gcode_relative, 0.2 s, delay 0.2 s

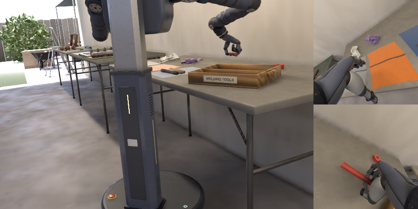R 544 -356 882, -1 0 -100, 32 -95 0, 5, tips 18 33 106, 18 60 107, 7 45 63, -10 43 56, -22 41 51. L 671 350 1022, 0 0 -100, -86 50 0, 96, tips 15 12 123, 21 -106 124, 4 -106 125, -13 -107 122, -28 -104 102. Base. Camera -1280 -552 1086, 90 35 -25, 34 -94 -8

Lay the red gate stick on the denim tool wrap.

T1 G91 G1 X2.2 Y37.5 Z-0.7 A0.0 B0.1 C3.5 S0.0
